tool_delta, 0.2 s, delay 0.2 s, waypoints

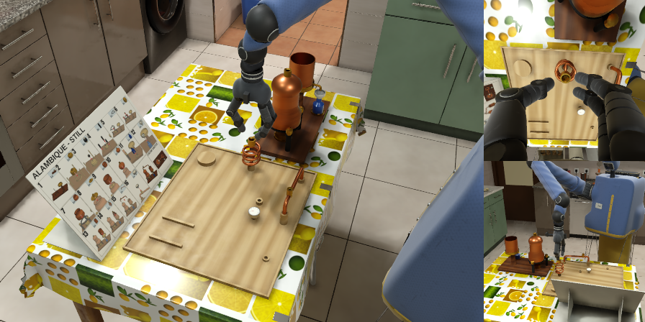R 31 876 1108, 0 100 -1, 93 0 -37, 35, tips 0 -30 177, 15 28 178, -15 28 178. Base. Camera 1046, 0 67 74, 100 0 0

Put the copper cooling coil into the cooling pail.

R499500505501500500501t500501500i500500500m500500500 B501500500
